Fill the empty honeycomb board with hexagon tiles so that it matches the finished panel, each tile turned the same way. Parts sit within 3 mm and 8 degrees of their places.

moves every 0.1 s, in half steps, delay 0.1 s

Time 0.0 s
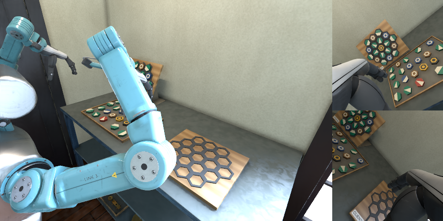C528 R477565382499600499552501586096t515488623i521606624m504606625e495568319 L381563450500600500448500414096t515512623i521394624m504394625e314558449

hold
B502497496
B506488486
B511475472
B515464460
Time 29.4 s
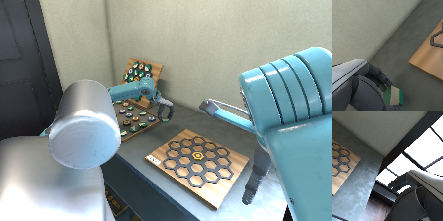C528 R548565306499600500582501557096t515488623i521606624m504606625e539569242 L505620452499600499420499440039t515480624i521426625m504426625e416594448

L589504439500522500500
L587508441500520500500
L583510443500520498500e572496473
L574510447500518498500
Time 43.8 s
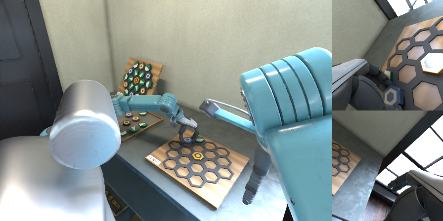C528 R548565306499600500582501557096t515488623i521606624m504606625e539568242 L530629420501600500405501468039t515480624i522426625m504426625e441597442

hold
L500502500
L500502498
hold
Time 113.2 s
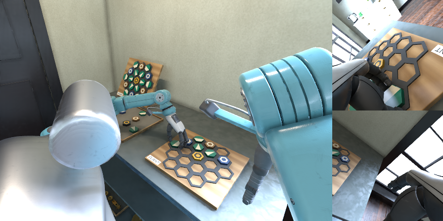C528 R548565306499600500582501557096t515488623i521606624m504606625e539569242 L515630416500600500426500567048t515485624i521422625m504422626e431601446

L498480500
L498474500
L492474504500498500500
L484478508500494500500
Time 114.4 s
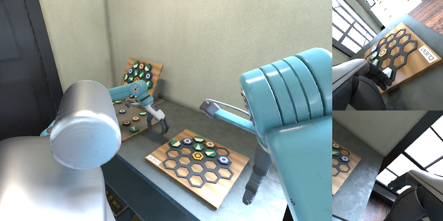C528 R548565306499600500582501557096t515488623i521606624m504606625e539569242 L489621427501600500409501542048t515485624i521422625m504421626e402597449

L398498549500466502500
L396500547498466500500
L394502545498466500500
L398502545500466502500
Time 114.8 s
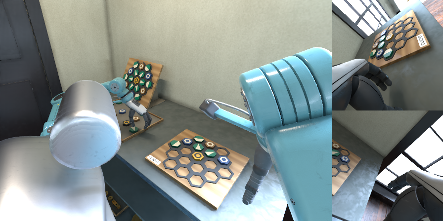C528 R548565306499600500582501557096t515488623i521606624m504606625e539569242 L467621437501600500402501518048t515485624i521422625m504421626e376597441

L406506545500468502500
L414508543500470502500
L426508537500474502500
L436508531500478500500
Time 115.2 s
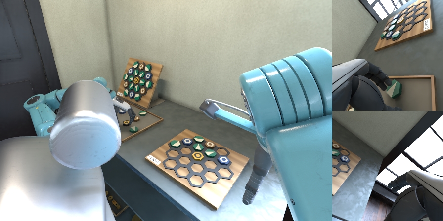C528 R548565306499600500582501557096t515488623i521606624m504606625e539569242 L446622447501600500400501493048t515485624i521422625m504421626e357595428

L450510524500484500500e468504466
L464510518500488502500
L476512512500492502500
L486520506500494500500
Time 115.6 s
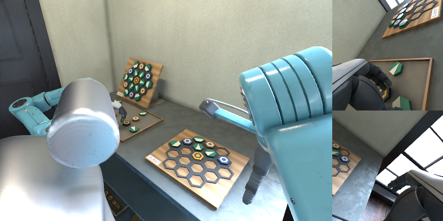C528 R548565306499600500582501557096t515488623i521606624m504606625e538568241 L435624452501600500402501480048t515485624i521422625m504421626e349595420

L494520502
L498518500
L500514500
L500510500
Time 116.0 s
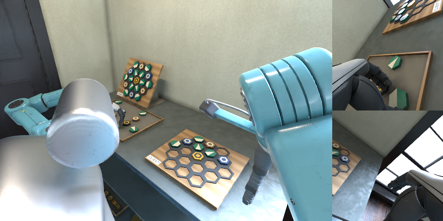C528 R548565306499600500582501557096t515488623i521606624m504606625e538568241 L433628453501600500403501478048t515485624i521422625m504421626e347595417

hold
hold
hold
L500502498t500502500i500498500m500499500
hold
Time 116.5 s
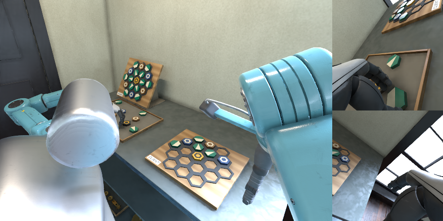C528 R548565306499600500582501557096t515488623i521606624m504606625e538568241 L433629453501600500403501478048t515485624i521422625m504421626e347595417

L500506498500500502500t500501500
L502510500
L502510500
L500510500
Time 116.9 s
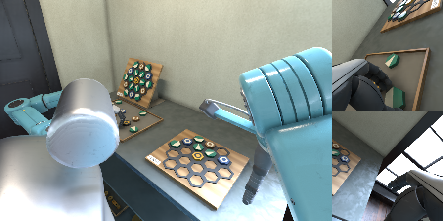C528 R548565306499600500582501557096t515488623i521606624m504606625e538568241 L433631453500600500402500478050t515486624i521421625m504421626e347595417

L500508500
L500508502
L500506502
L500504500
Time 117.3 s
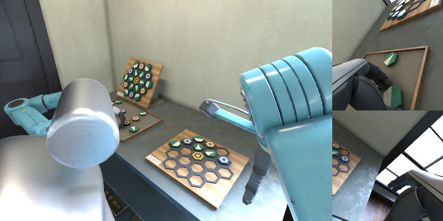C528 R548565306499600500582501557096t515488623i521606624m504606625e538568241 L433632453500600500402500478050t515486624i521421625m504421626e347595417

L500504500
hold
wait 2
Lt500494500i500505500m500505500
hold
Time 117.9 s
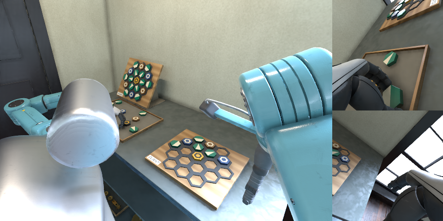C528 R548565306499600500582501557096t515488623i521606624m504606625e538568241 L433633453500600500402500478050t515486624i521421625m504421626e347595417

Li500505500m500505500
Lt500499500i500505500m500506500
Lt500498499i500501500m500501499
Lt500492499i500503500m500501499
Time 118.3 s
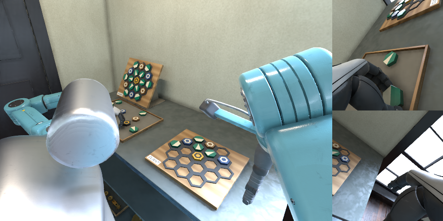C528 R548565306499600500582501557096t515488623i521606624m504606625e538568241 L433633453500600500403500478041t515483625i521426625m504427626e347595417

Lt501486498i500505499m500502499
Lt501486498i499507499m500504499
Lt501486498i499509499m500506499
hold
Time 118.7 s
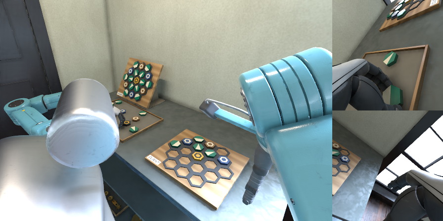C528 R548565306499600500582501557096t515488623i521606624m504606625e538568241 L433633453500600500403500478040t515480624i521426625m504425625e347595417

hold
hold
L500494500
L500486500
L500476500
